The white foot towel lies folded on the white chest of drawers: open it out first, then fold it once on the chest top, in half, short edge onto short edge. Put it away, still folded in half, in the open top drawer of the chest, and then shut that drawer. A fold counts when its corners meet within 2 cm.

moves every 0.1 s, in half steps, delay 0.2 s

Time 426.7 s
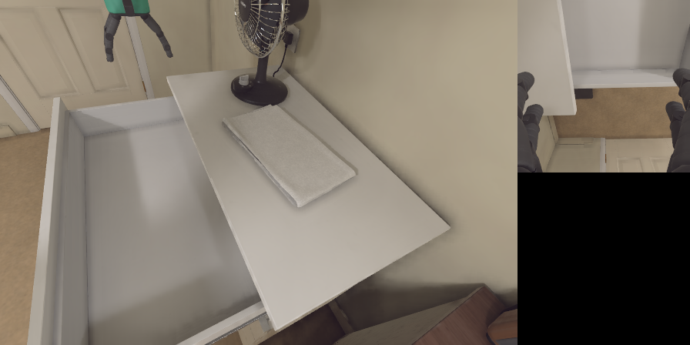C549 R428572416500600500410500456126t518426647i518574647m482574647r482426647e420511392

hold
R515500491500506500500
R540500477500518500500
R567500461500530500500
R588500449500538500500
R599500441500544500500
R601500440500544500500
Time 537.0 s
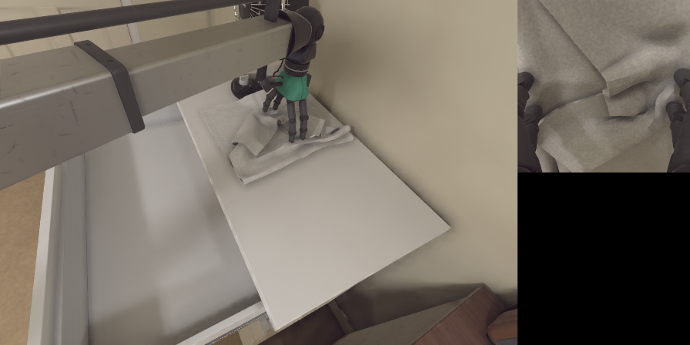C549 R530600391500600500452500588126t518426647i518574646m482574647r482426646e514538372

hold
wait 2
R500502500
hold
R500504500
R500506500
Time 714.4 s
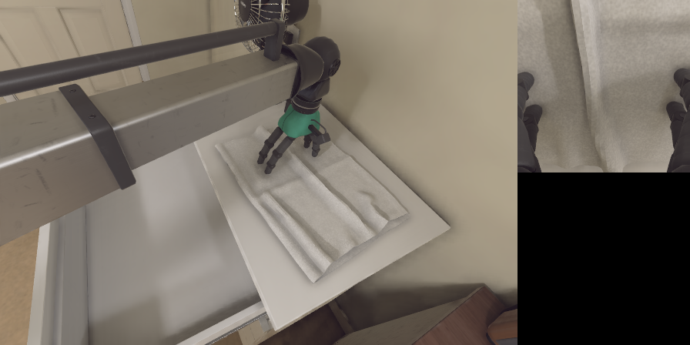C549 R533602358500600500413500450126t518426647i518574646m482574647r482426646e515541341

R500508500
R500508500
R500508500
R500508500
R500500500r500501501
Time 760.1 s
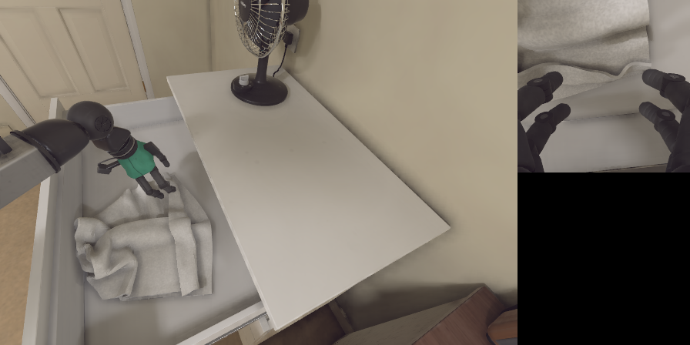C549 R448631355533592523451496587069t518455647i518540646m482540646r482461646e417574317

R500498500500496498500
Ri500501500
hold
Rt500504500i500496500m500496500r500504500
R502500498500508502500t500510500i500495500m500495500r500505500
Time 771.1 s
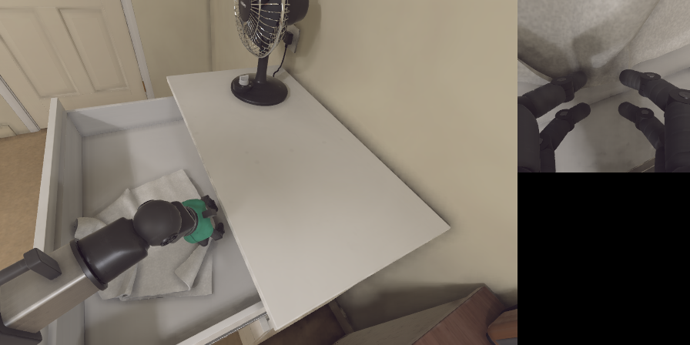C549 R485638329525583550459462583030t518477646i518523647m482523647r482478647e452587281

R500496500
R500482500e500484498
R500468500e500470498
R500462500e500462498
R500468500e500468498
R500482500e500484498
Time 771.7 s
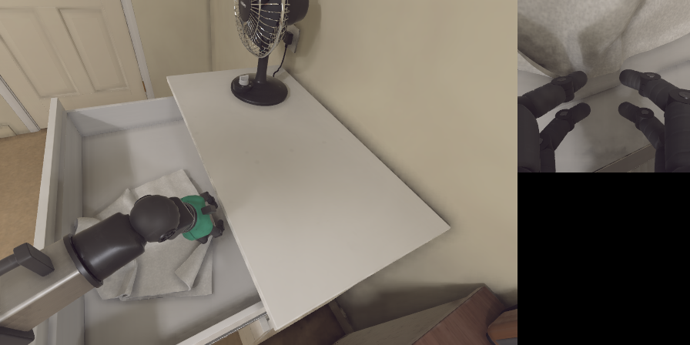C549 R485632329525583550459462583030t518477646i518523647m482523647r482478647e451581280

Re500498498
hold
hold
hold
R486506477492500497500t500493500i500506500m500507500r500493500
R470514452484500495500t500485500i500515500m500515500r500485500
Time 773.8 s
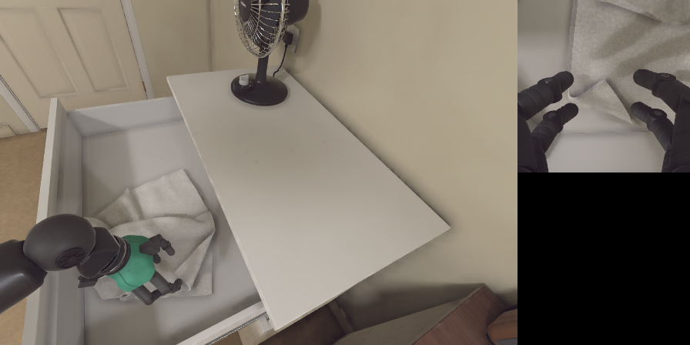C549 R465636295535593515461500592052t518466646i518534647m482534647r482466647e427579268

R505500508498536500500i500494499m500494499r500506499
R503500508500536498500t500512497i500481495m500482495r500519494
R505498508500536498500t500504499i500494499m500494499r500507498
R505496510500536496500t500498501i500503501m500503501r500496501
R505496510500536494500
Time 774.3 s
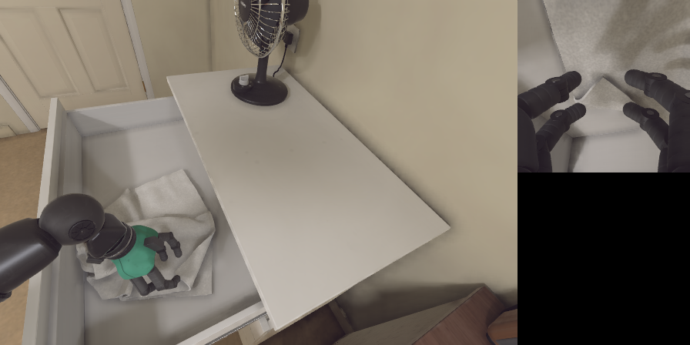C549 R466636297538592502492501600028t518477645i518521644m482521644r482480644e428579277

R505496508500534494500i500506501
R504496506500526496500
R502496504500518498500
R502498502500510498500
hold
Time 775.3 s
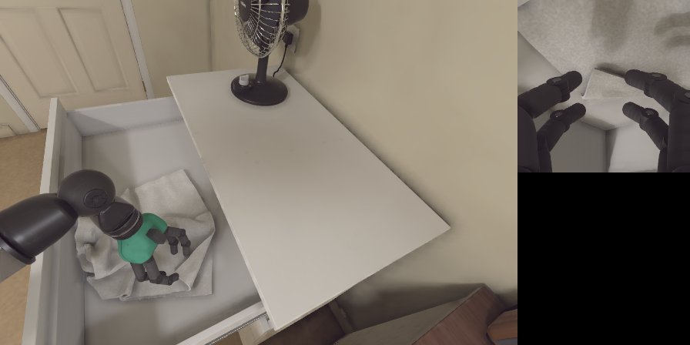C549 R470635298542591492520500598035t518475647i518526646m482526646r482474647e430579282

Rt500509497i500487497m500488497r500512496
Rt501500500i500499500m500500501r500500501
Rt500497501i500503501r500497501
R500510500r500494502e498510500
R500524500m500502500e498524500
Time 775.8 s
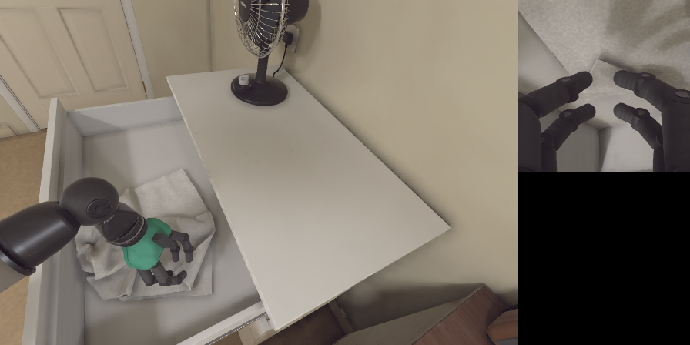C549 R471635297542591494516500599021t519481646i518518645m482519646r482482646e430579281

R500532500e500532500
R500526500e500526500
R500512500e500512500
hold
hold
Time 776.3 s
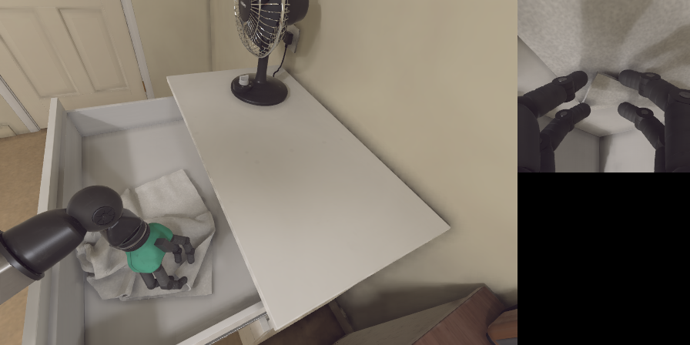C549 R471641297542591494516500599029t518478647i518522646m482522646r482478647e430585281

R512500497
R529500494
R543500491
R549500488
R553500486
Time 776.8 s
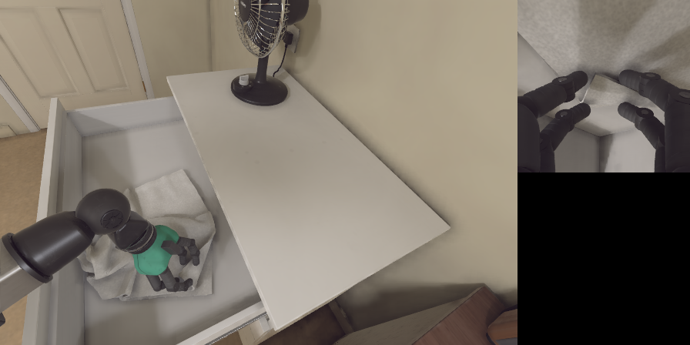C549 R477641296542591494516500599029t518478647i518522646m482522646r482478647e435585281

R555500488
R555500488
R551500488
R541500491
R529500494
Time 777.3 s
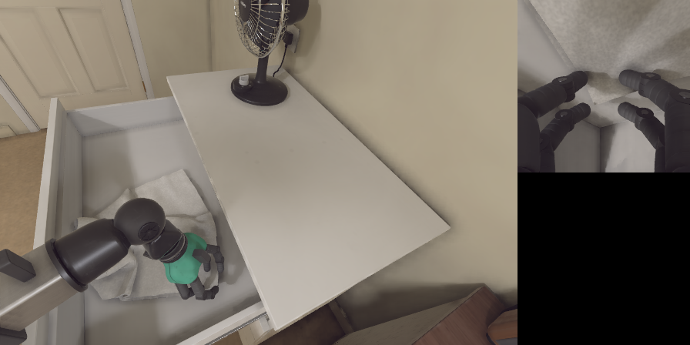C549 R492641292542591494516500599029t518478647i518522646m482522646r482478647e448585279

R512500497
R504500498
hold
R500500500
R498498500
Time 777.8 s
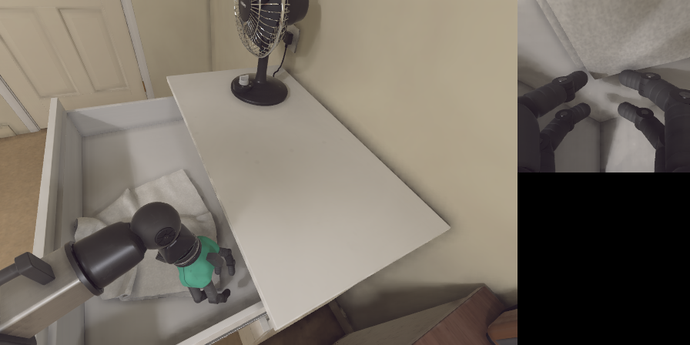C549 R496641292542591494516500599029t518478647i518522646m482522646r482478647e452585278

R500490500e498490500
R500476500e500476500
R500464500e498464500
R500464500e498466500
R500478500e500478500
hold
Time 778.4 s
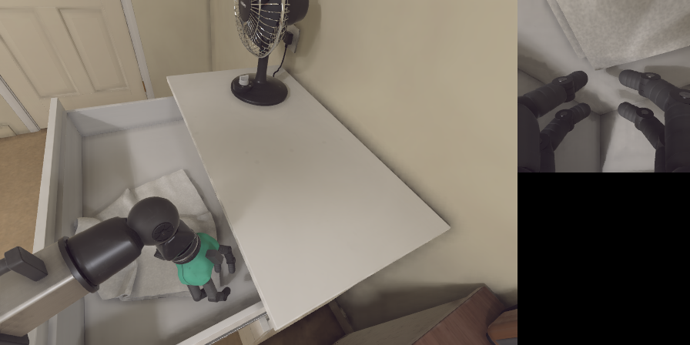C549 R496635292542591493516500599029t518478647i518522646m482522646r482478647e452578279

hold
hold
hold
R480500502500494500500t500496500i500504500m500504500r500496500
R455500507498488500500t500487500i500513500m500513500r500487500
R433500511498484502500t500480500i500520500m500521500r500480500
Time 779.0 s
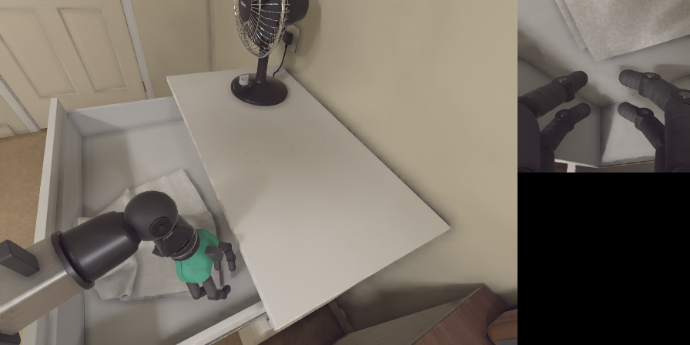C549 R495633292542591494515500599029t518478647i518523646m482522646r482478647e450578278

R421502516498480502500t500475500i500525500m500525500r500475500
R415502515498478502500t500474500i500527500m500527500r500473500
R417502514498480502500t500475500i500528500m500527500r500472500
R433502511498484502500t500480500i500524499m500524499r500476499
R455500509498488500500i500515499r500485499
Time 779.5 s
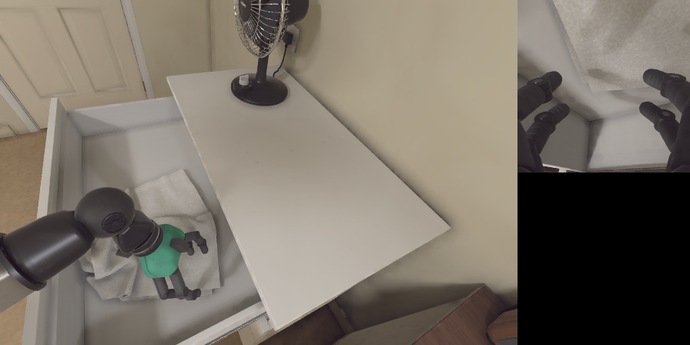C549 R475633295542591499498502600094t518444647i518554647m482554647r482446647e431578277

R480500504t500493499r500493499
R494502502t500495499m500502500
Rt500498499
hold
R500498500t500501500
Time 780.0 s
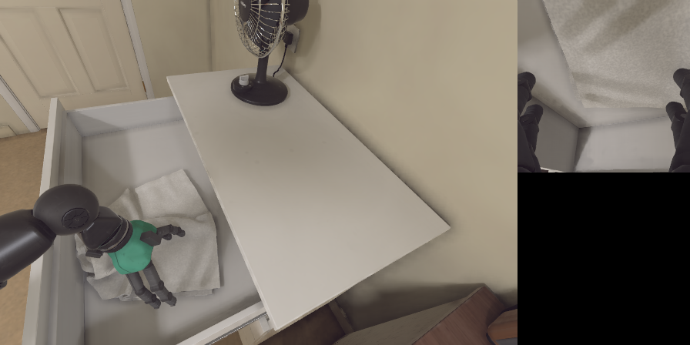C549 R467634297542591501491503600126t518425646i518574646m482574646r482426646e425578276

R500494500
R500484500e502484500
R500472500e502472500
R500460500e500462500
R500452500e498458500
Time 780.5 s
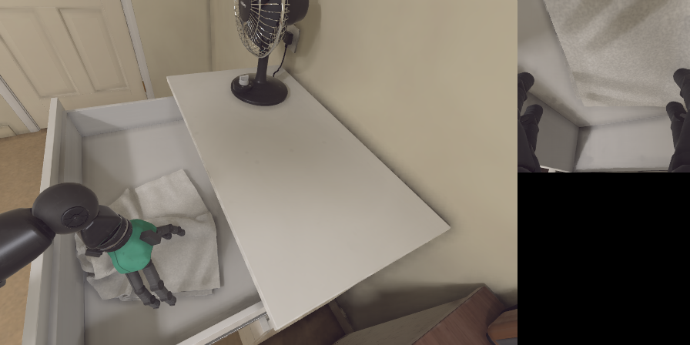C549 R467631297542591501491503600126t518426646i518574646m482574646r482426646e426574276

R500444500e494456498
R500444500e494458498
R500448500e498458498
R500448500e500458500
R500448500e500458500
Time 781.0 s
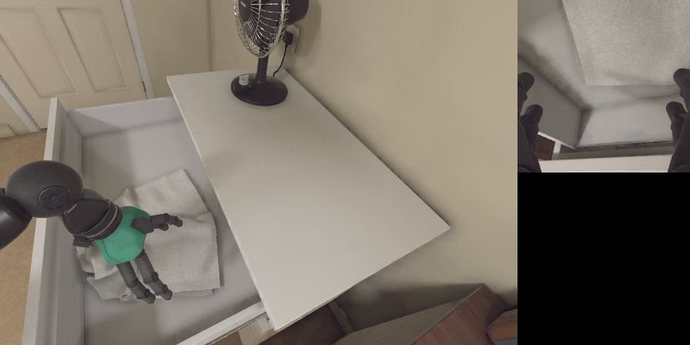C549 R467618297543590501491503600126t518426646i518574646m482574646r482426646e425562276

R500446500e500458500
R500448500e500458500
R500448500e500458500
R500446500e500458500
R500448500e500458500
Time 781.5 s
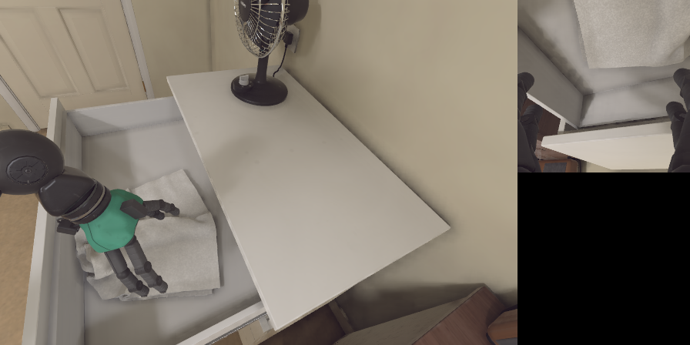C549 R467606297543590501491503600126t518426646i518574646m482574646r482426646e425549276

R500448500e500458500
R500450500e502458500
R500450500e502458500
R500456500e504458500
R500466500e506464500
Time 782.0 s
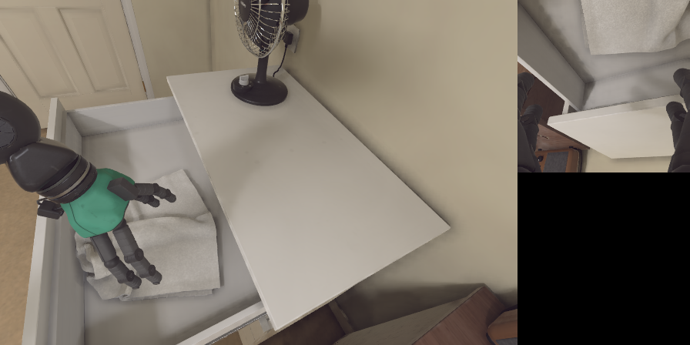C549 R467594297543590501491503600126t518426646i518574646m482574646r482426646e425537276

R500482500e504480500
hold
hold
hold
hold
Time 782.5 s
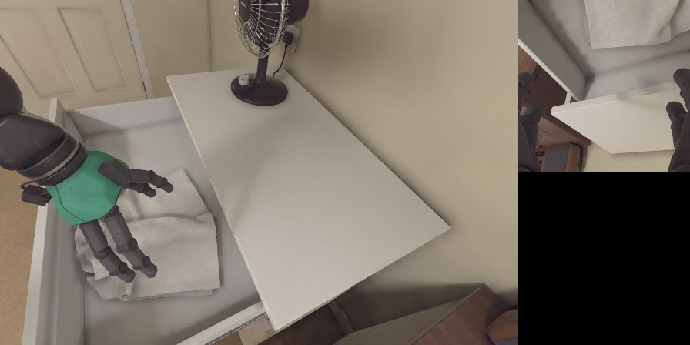C549 R467588297542591501491503600126t518426646i518574646m482574646r482426646e426532276

R477504506497494508500
R451510514495490514500
R426514520494484520500
R408516523494480526500
R402514524494478528500
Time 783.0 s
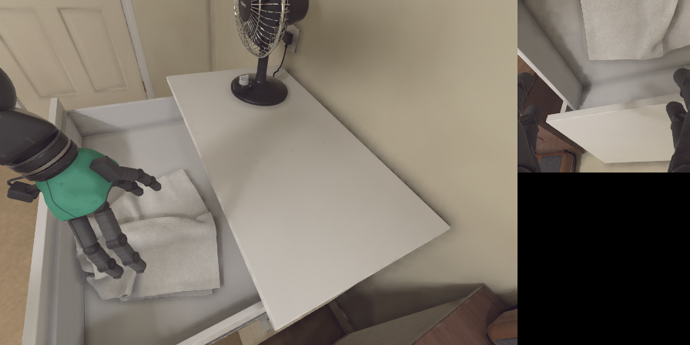C549 R456590299533594501483505598126t518426646i518574646m482574646r482426646e421532278

R402514526494478528500
R400512528496478528500
R404508527498478528500
R424502520498482524500
R449500514499488516500
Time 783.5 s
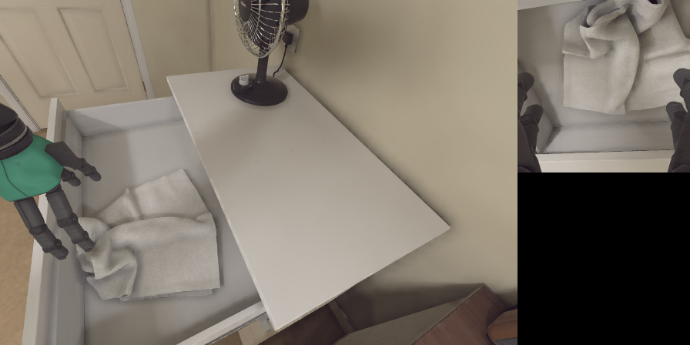C549 R428593306508600500462503592126t518426646i518574646m482574646r482426646e411532284

R473500508
R492500501500498504500
hold
hold
R510500521500518500500t500505500i500495500m500495500r500505500
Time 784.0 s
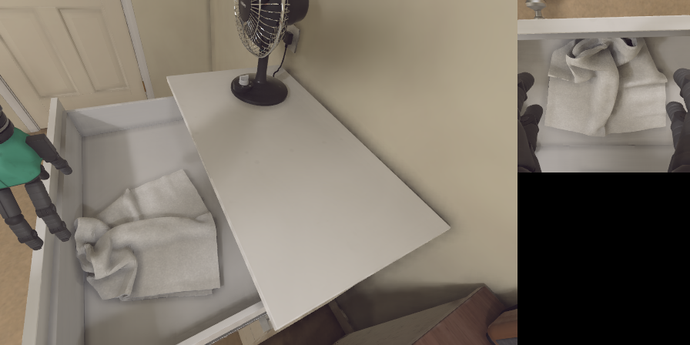C549 R421593308501600500456500590126t518426646i518574646m482574646r482426646e409532286

R523500542500538500500t500513500i500487500m500487500r500513500
R533502563500554500500t500512500i500488500m500488500r500512500
R540500575502566500500t500510500i500494500m500490500r500510500
R544500582502570500500t500504502i500490502m500491502r500509502
R544500582500572500500t500495500i500497500m500498500r500502500
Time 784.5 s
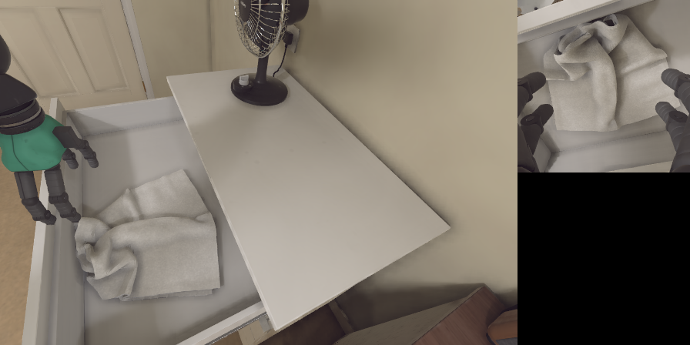C549 R428593321500600500494500600105t518440646i518561647m482560647r482440647e416532299

R544500580500572500500t500498500
R544500582502572500500t500501499
R544500582502572500500t500506500i500492500m500493500r500507500
R542500577500568500500t500517501i500476500m500475500r500525500
R533500561500556500500t500501500i500502500m500501500r500499500
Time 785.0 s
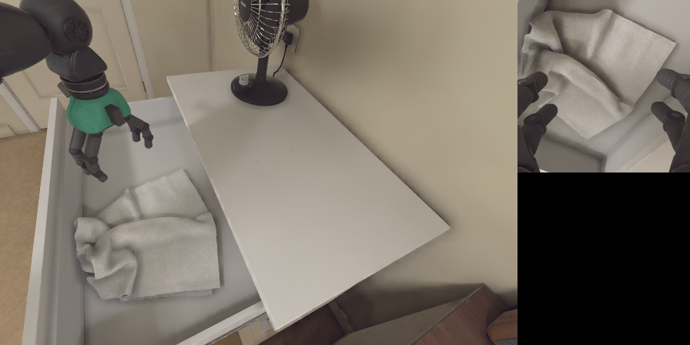C549 R440593344500600500559500580099t518441647i518556647m482557647r482443647e428532322

R523500542500538498500
R510500521500518498500m500514499r500486499
hold
R500500498502500500500
hold
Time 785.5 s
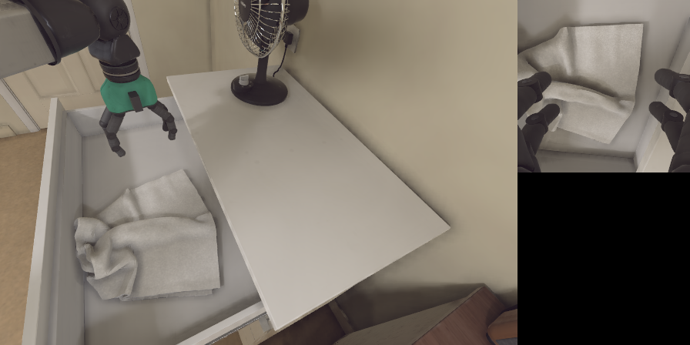C549 R445593354501600500581500559099t518442647i518557647m482557647r482443647e433532332

R500502500500500500500
R500506500
R500516500e500516500
R500528500e500528500
R500538500e500538500
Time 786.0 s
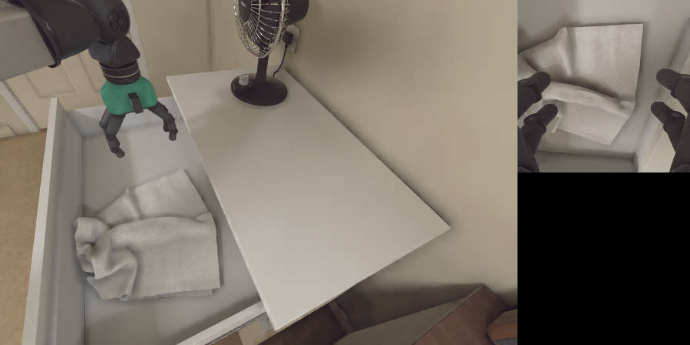C549 R445595354500600500581500559100t518442647i518558647m482558647r482442647e433533332

R500546500e500542500
R500556500e500544500
R500556500e500544500
R500556500e500542500
R500554500e500542500
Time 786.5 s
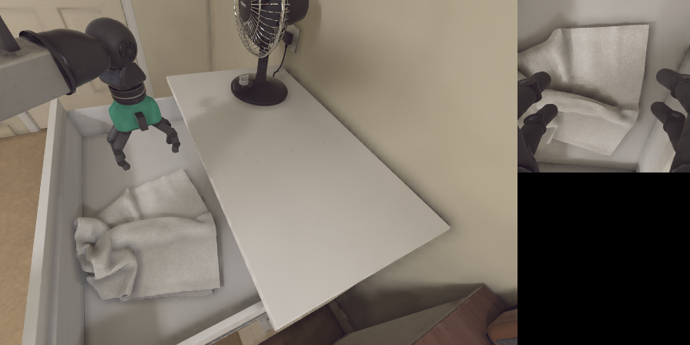C549 R445606354500600500581500559100t518442647i518558647m482558647r482442647e433545332

R500556500e500542500
R500556500e500542500
R500554500e500542500
R500556500e500542500
R500558500e500542500
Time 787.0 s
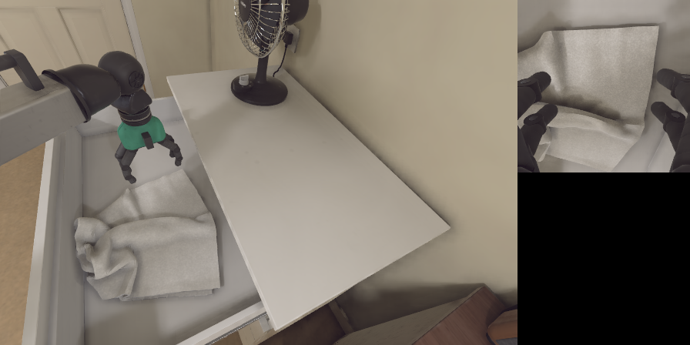C549 R445619354500600500581500559100t518442647i518558647m482558647r482442647e433557332

R500558500e500542500
R500556500e500542500
R500556500e500542500
R500554500e500542500
R500552500e500542500
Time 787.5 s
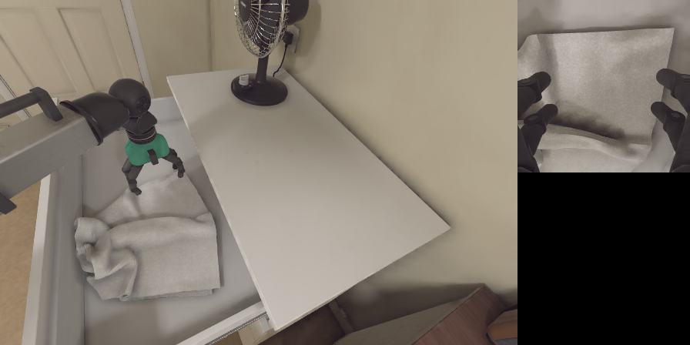C549 R445631354500600500581500559100t518442647i518558647m482558647r482442647e433570332

R500544500e500542500
R500532500e500532500
R500516500e500516500
hold
hold
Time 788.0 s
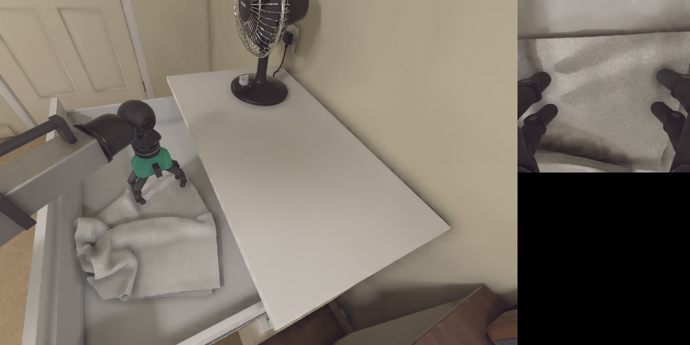C549 R445641354500600500581500559100t518442647i518558647m482558647r482442647e433579332

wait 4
R500502500
R500504500
R500506500
R500508500
R500508500
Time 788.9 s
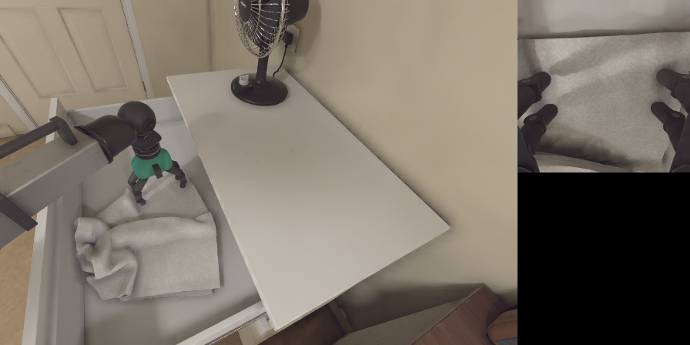C549 R445641354500600500581500559100t518442647i518558647m482558647r482442647e433580332

R500508500
R500508500
R500510500
R500510500
R500500500e500498500
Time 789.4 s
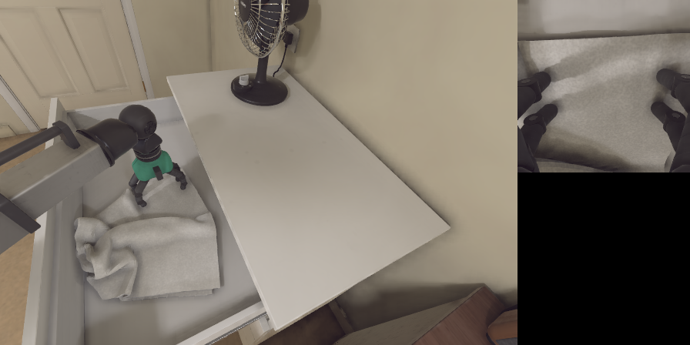C549 R445644354500600500581500559100t518442647i518558647m482558647r482442647e433583332

Ri500499500
hold
R500500500
hold
R500500502
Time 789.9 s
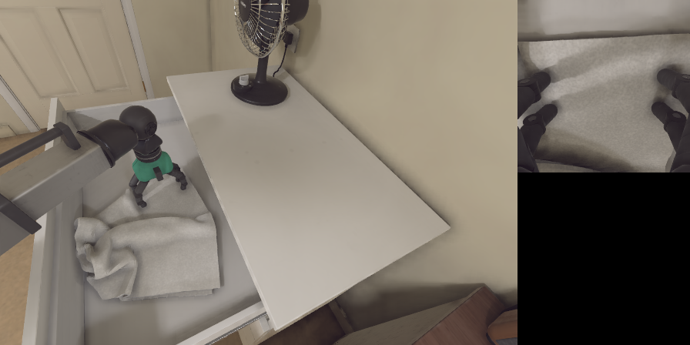C549 R445644354500600500581500559101t518442647i518558646m482558646r482442646e433582332

R495500512500502500500
R488500523500506500500
R483500537500508500500
R478500546500510500500i500499501r500500501
R476500552500512500500
R476500554502512500500
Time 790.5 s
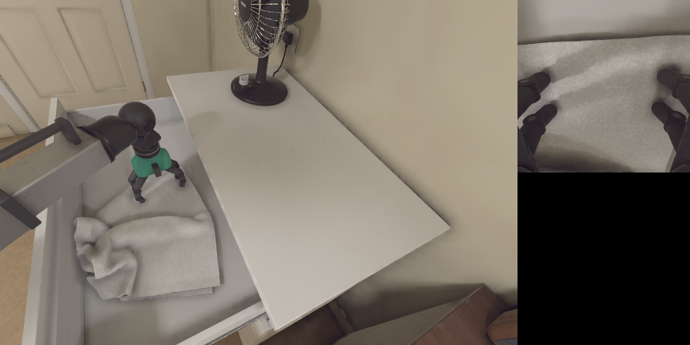C549 R443644359500600500584500555101t518442647i518558646m482558646r482442646e431582338

R476500554502510500500t501500499i500499500
R474500552500510500500r500501500
R481500543500510500500r500502500
R486500529
R491500517502504502500t500501501m500499501
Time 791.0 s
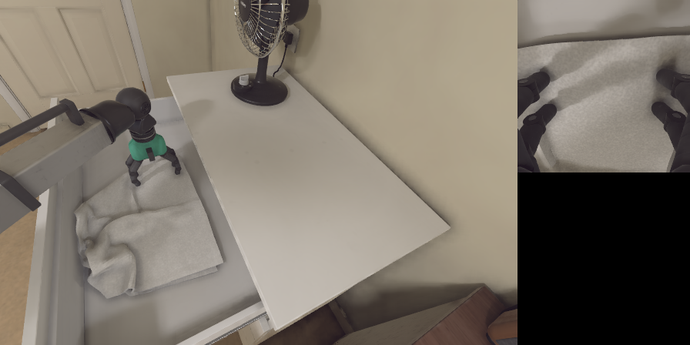C549 R436644373501600499589500546100t519441646i518558647m482558646r482441647e426582351

hold
R500502502500500500500
hold
R500500502m500499500
R502492502e502492500
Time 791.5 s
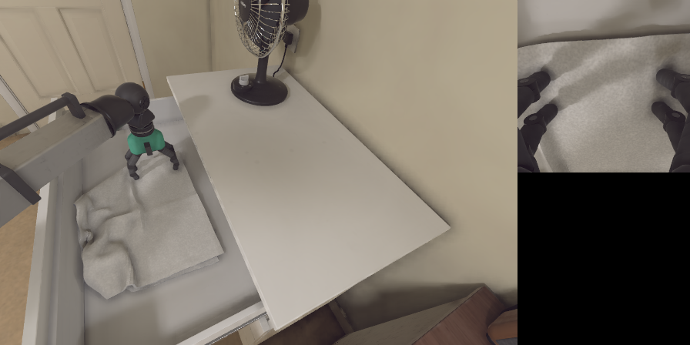C549 R434644375500600500590500544100t519442647i518558647m482558647r482442647e425582353

R500480502e502478498
R500464500e500466498
R500450500r500499500e500458498
R500442500i500501500e500456498
R500444500e500456498
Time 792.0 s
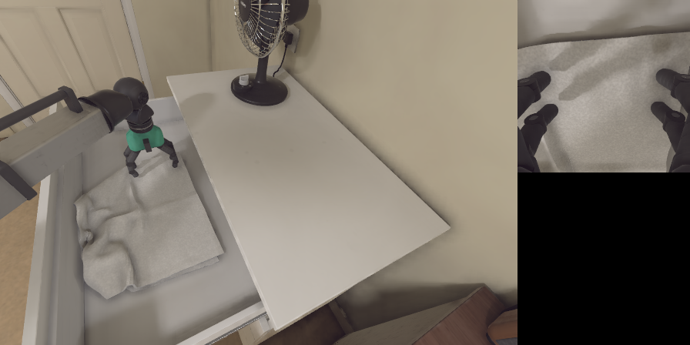C549 R434638376500600500590500544099t519442647i518557647m482558647r482443647e425575353

R500444500e500458498
R500444500e500458498
R500446500e500458498
R500448500e500458498
R500460500e500460498
